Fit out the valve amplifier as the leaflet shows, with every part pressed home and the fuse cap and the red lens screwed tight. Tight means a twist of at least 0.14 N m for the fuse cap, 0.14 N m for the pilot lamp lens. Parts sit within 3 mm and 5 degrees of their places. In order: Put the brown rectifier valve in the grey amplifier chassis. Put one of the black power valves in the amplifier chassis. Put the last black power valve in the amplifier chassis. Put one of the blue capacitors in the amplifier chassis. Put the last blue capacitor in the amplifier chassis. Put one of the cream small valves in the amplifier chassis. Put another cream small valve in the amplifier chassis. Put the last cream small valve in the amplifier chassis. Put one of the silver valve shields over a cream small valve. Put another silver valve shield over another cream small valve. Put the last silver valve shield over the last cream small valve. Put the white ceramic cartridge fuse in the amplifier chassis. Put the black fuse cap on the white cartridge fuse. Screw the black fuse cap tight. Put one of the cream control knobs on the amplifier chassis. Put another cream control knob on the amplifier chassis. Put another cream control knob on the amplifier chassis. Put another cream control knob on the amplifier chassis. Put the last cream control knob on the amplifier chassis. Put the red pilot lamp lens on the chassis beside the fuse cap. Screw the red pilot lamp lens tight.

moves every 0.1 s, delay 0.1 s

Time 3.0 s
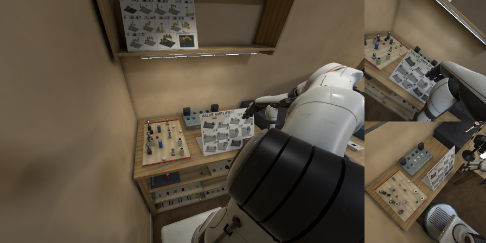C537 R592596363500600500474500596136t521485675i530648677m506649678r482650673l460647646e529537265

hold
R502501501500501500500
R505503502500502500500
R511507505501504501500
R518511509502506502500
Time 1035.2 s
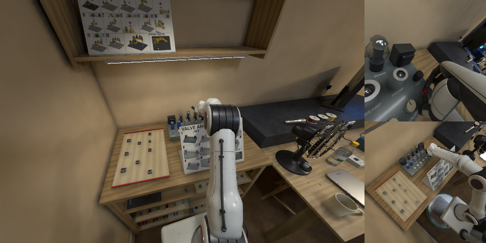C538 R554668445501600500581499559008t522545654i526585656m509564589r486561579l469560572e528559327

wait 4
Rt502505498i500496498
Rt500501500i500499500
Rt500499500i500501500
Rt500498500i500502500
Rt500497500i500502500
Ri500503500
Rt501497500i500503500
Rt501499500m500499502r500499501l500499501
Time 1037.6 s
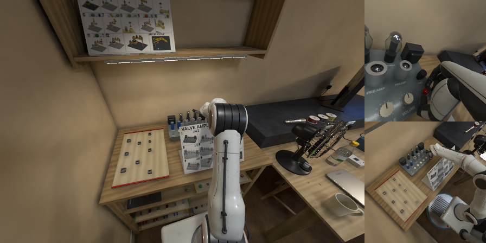C538 R554668445501600500559499581013t524542654i525591657m509561605r486557594l470556584e531556324

hold
R500500499
R500500499500500500500
Rt500505500i500495500
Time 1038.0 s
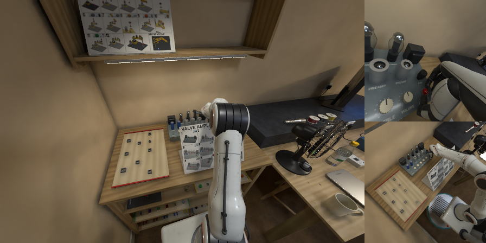C538 R554668445501600501556499583013t524542654i525591657m509561605r486557594l470555585e531556323

hold
Rt500499500i500495500
Rt500499499i500499499
Rt501506497i501493496m500501499r500500498l501500498
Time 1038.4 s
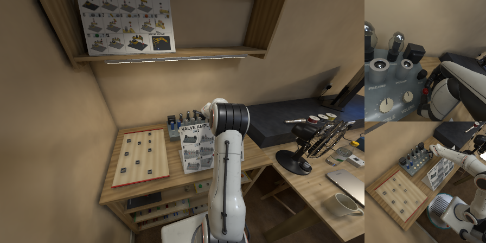C538 R554668445501600501556499583010t524543655i525587657m509561605r486557594l470555585e531556323

Rt502515494i503487493m500500496r500500496l501501496
Rt502520492i503482491m500500495r500500496
Rt502518493m500500495r500500496l501501496
Rt502519493i503483492m500500495r500500496l501501497
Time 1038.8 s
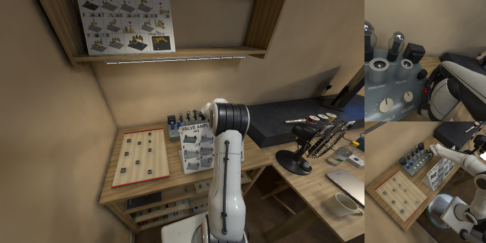C538 R554668445501600500556499583007t525545654i525585656m509561601r486557590l470556581e531556323

Rm500500496r500500496l501501497
Rt502519492m500500496r500501496l500501497
Rm500500496r500501496l500500497
Rm500500496r500501496l500500497
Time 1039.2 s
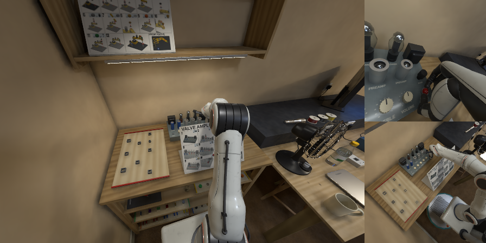C538 R554668445501600500556499583007t524545654i525585656m509562595r486558585l470558577e531556323

Rm500501496r499501496l500501497
hold
hold
R500499499500502500500m500502498r500502499l500501499
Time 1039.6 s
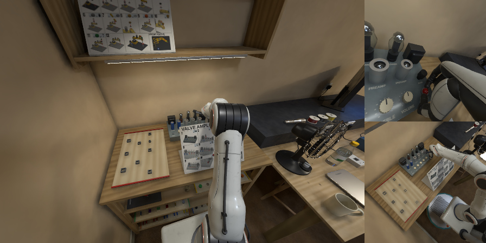C538 R554668445501600500556499583007t524545654i525585656m509563590r486558581l469559573e531556323

R500499499500503500500
R500499499500503500500
R500499499500503500500r499502499
R500499499500504500500
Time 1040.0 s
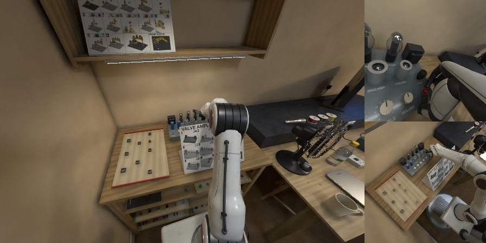C538 R554668445501600500560499580008t524545654i525585656m509564589r486560580l469559573e531556323

R500499499500504500500
R500499499500503500500
R500499499500503500500
R500499499500504500500
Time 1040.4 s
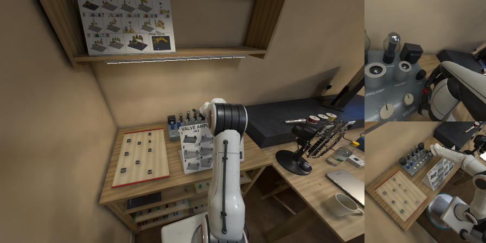C538 R554668445500600500564500577008t523545654i525585656m509564589r485561580l469560573e531557324

R500499499500504500500
R500500499500504500500
hold
hold
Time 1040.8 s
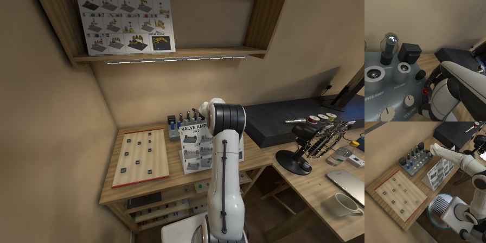C538 R554668445500600500568500574008t522546654i525585656m509564589r485561580l469560573e530557325

hold
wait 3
R500500498501502500500t506519491
R500500498501504500500
R500500499500504500500
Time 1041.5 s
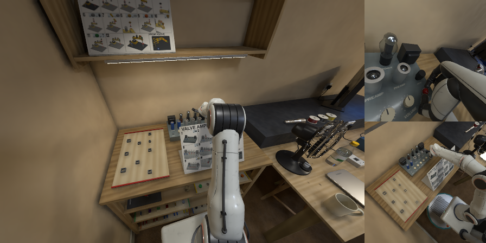C538 R554668445500600501569499572008t522546654i525586656m509564589r485561580l469560573e530557325

R500500499500504500500
R500500499500504500500
R500500499500504500500
R500500499500504499500
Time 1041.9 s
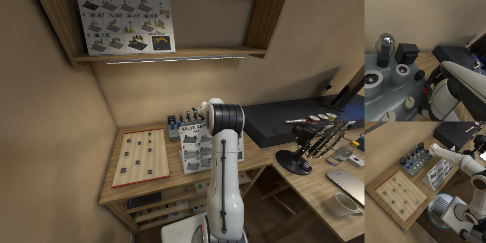C538 R554668445500600501573499568008t523546654i525585656m509564589r485561580l469560573e529558325

R500500499500503499500
R500500499500502500500
hold
hold
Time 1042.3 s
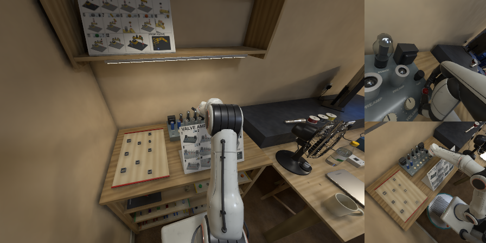C538 R554668445501600500575499566008t523546654i525585656m509564589r485561580l469560573e529558326

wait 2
R500500499500502500500
R500500499500503500500
R500500499500503500500
R500499499500503500500
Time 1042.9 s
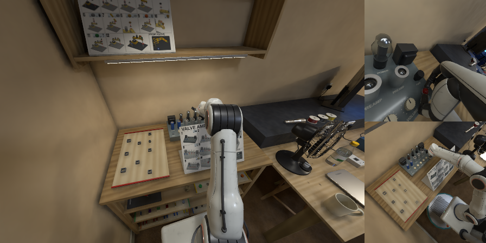C538 R554668445501600500577499564008t523546654i525585656m509564589r485561580l469560573e529558326

hold
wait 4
Rt507519491
hold
hold
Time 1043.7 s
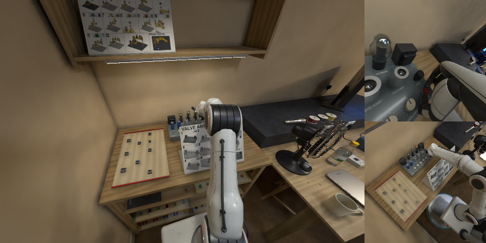C538 R554668445501600500578499563008t523546654i525585656m509564589r485561580l469560573e528559327

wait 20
Rt507519491i503484493
hold
hold
hold
hold
hold
hold
hold
hold
hold
hold
hold
Rt506517492i502486493
Rt503507497i501494497
Rt500499500i501500500
R500500499i500501500
Rt500498500i500502500
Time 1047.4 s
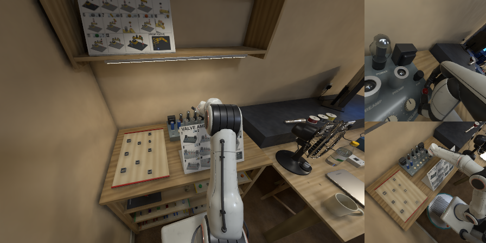C538 R554668445501600500578499563009t523545654i525586657m509564589r485561580l469560573e528559327

Rt500498500i499502500
Rt500495501i499505500m500500501r500500501l500500501
Rt501494500i499507499m500499507r500500504l500500504
Rt501496500i499505500m500499508r500499506l501497507
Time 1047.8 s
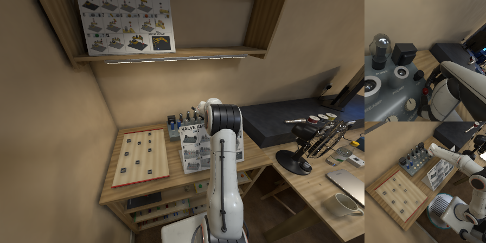C538 R554668445501600500578499562016t523541655i525591657m509564589r485561580l468560573e528559327

Rt501500500m500500508r500497510l502495506
Rm500500508l501497506
Rt500501500m500499507r500499503l501498504
Rm500498506r500500503
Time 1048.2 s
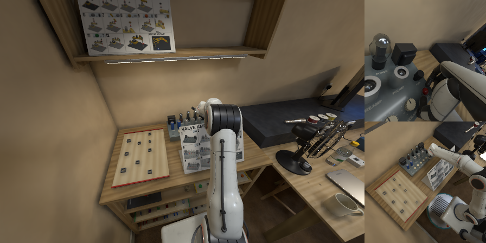C538 R554668445501600500578499562019t524539655i524594657m509563601r485558590l469555581e528559327

R500497499500499500500m500500502l501500502
R500495499500498500500m500500502
R500489499500497500500r500499502l500501501
R500484500500495500500
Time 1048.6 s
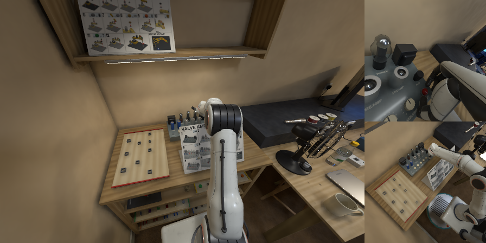C538 R554668445501600500577499564018t524539655i524594657m509562604r486558593l470555584e528558326

R499479499500494500500
R498477498500495500500
R494476496500497500500
R490477494500498500500
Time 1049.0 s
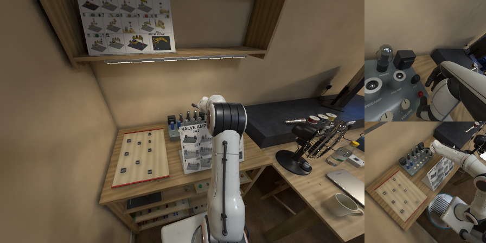C538 R554660445501600500572499569018t524539655i524594657m509562605r486557594l470555584e529555322

R488480493
R490484494
R493489495
R495493497
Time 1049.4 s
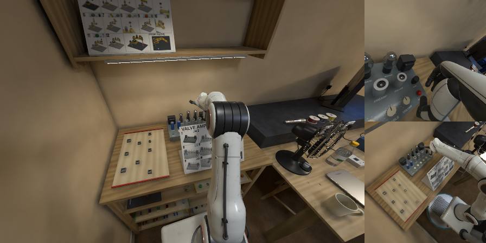C538 R549651442501600500571499571018t524539655i524594657m509562605r486557594l470555584e527552318

R497496498
hold
hold
hold
hold
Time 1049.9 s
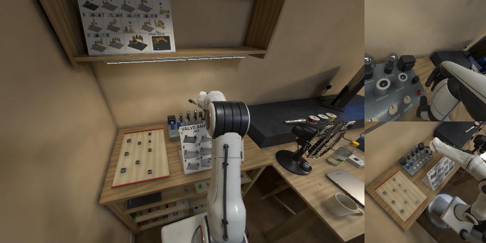C538 R548649442501600500571499571018t524539655i524594657m509562605r486557594l470555584e527551317

R497497498t500495500i500504500
R492494496t499494500i499506500
R484490493
R477487491
R470485489t500499500
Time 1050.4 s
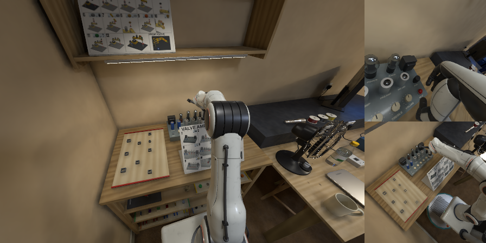C538 R545647440501600500571499571026t523534655i523600657m509562605r486557594l470555584e526550315

R465486486
R462490486
R460493486
R459496486
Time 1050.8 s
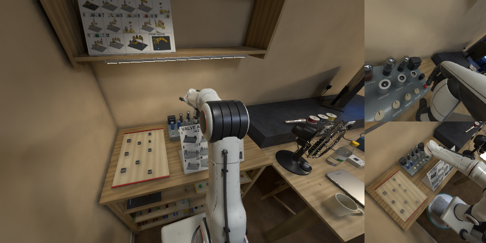C538 R530642435501600501571498570027t523533655i523600657m509562605r486557594l470555584e521547310

R459497486
R459498486
R459498486
R460498487
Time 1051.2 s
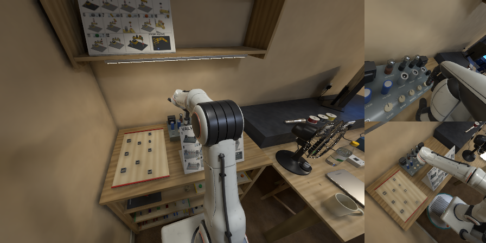C538 R514641429502600501571498570027t523533655i523600657m509562605r486557594l470555584e517545305

R460498487
R459498486
R459498485
R460498486
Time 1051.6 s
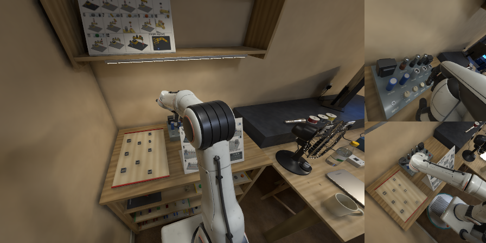C538 R496640423502600501571498570027t523533655i523600657m509562605r486557594l470555584e512545304

R460498486
R461498486
R462499484
R462500482
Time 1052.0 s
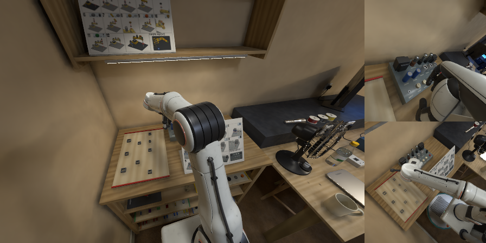C538 R478639417502600501571498570027t523533655i523600657m509562605r486557594l470555584e507546303

R463501480
R464502478
R464502478
R464502478
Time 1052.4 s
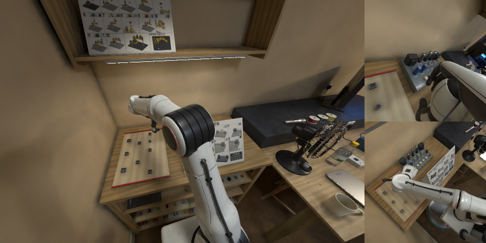C538 R461640409502600501571498570027t523533655i523600657m509562605r486557594l470555584e501548302

R465502479
R469502481
R474502484
R483501488
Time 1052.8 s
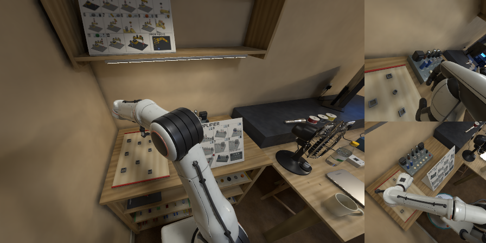C538 R446641400502600501571498570027t523533655i523600657m509562605r486557594l470555584e495550301

R491499493
R497498497
hold
R501499499
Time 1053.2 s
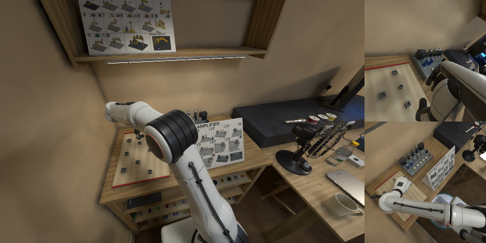C538 R440642397502600500571499570027t523533655i523600657m509562605r486557594l470555584e492550300

hold
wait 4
R503499500
hold
hold
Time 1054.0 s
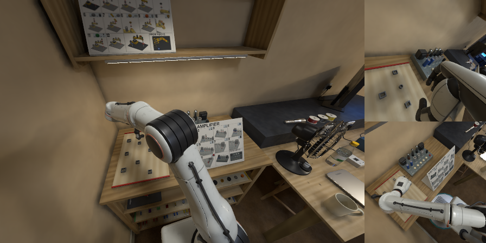C538 R441642397501600500571499571027t523533655i523600657m509562605r486557594l470555584e492550300

R501498499
hold
hold
hold
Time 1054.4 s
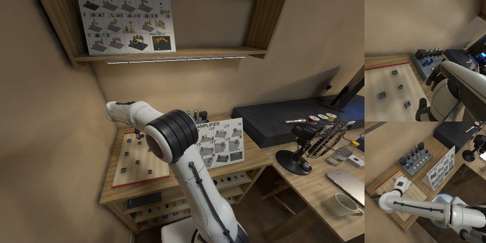C538 R441642397501600500571499571027t523533655i523600657m509562605r486557594l470555584e492550300

hold
hold
hold
hold
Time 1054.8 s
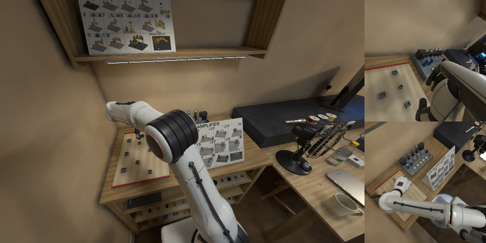C538 R441642397501600500571499571027t523533655i523600657m509562605r486557594l470555584e492550300

done
